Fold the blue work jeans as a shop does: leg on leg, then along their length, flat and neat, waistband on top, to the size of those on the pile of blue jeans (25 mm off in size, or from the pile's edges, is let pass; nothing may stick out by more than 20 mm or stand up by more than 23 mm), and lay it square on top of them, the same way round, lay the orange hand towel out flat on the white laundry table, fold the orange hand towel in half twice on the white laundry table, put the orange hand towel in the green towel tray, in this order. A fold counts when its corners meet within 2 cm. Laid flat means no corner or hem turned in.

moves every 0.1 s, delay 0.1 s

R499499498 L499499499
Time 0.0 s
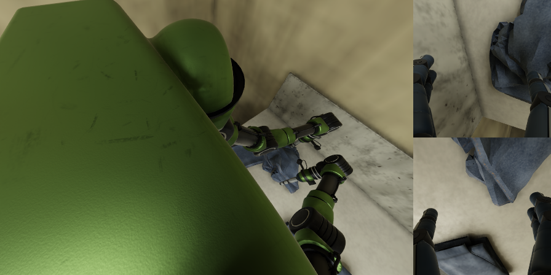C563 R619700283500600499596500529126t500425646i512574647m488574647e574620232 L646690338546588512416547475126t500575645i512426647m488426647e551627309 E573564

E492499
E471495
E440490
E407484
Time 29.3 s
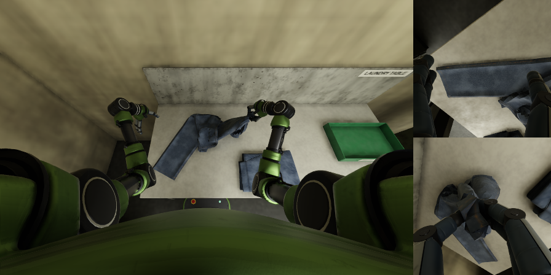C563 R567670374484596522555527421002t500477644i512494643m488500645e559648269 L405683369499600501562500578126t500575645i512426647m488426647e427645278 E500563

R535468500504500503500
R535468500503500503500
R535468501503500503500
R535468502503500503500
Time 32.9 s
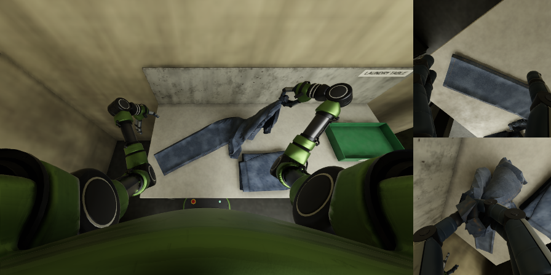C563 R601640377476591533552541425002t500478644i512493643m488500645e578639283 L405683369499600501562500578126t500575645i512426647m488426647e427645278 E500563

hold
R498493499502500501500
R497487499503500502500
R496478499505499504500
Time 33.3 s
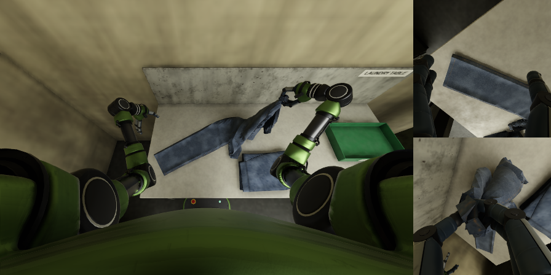C563 R600639377476591534552542425002t500478644i512493643m488500645e578639283 L405683369499600501562500578126t500575645i512426647m488426647e427645278 E500563

R494470499507498506500
R493462499509497507500
R491456499510497509500
R491452499511497510500
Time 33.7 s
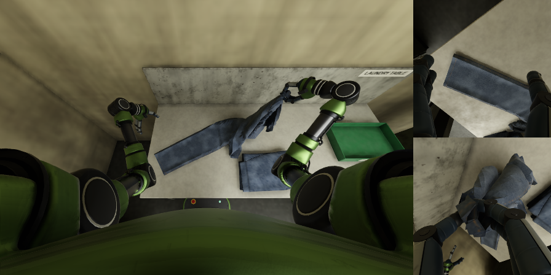C563 R599630377470586540550550430002t500478644i512493643m488500645e580639283 L405683369499600501562500578126t500575645i512426647m488426647e427645278 E500563

R490450499512497510500
R490449499512497510500
R490449500512496510500
R489449500512496510500
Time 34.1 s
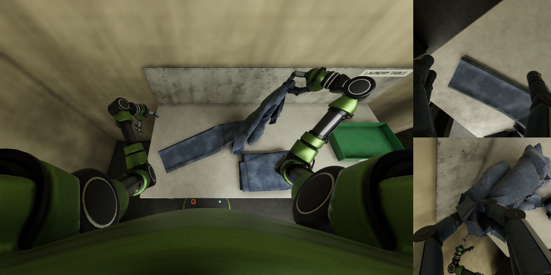C563 R595614378460577550547564439002t500478644i512493642m488501646e583637285 L405683369499600501562500578126t500575645i512426647m488426647e427645278 E500563

R489449501512496510500
R490449501512497510500
R491449500512497510500
R491449499512497511500
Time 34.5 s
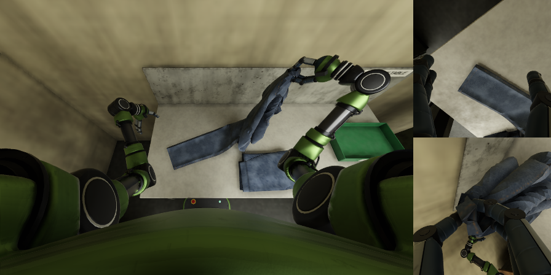C563 R592598379450565557542576450002t500478644i512493642m488501646e586634288 L405683369499600501562500578126t500575645i512426647m488426647e427645278 E500563

R490449499512497511500
R490449499512497510500
R490450500512497510500
R490455501511497509500
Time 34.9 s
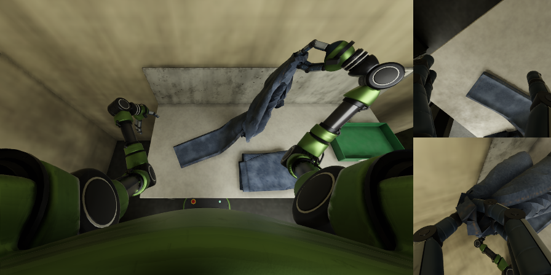C563 R589582379442552563535586462002t500478644i512493642m488501646e588631290 L405683369499600501562500578126t500575645i512426647m488426647e427645278 E500563

R490460501509497508500
R492468500507498507500
R494476500505498505500
R496485499504499504500t500522491
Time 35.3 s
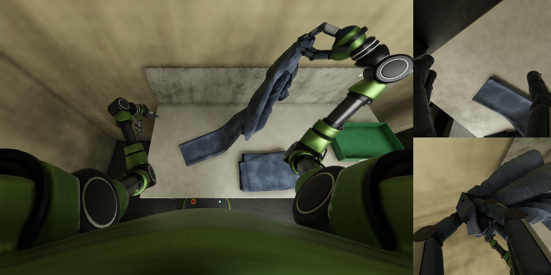C563 R586570380436541566528591471002t500478644i512493642m488501646e590629293 L405683369499600501562500578126t500575645i512426647m488426647e427645278 E500563

hold
R498496498
hold
hold
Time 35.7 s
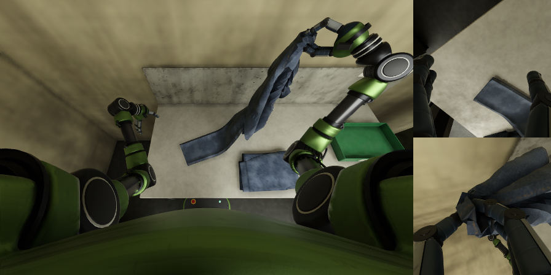C563 R585567380435537566527593474002t500478644i512493642m488501646e590628294 L405683369499600501562500578126t500575645i512426647m488426647e427645278 E500563

hold
hold
hold
R499498497
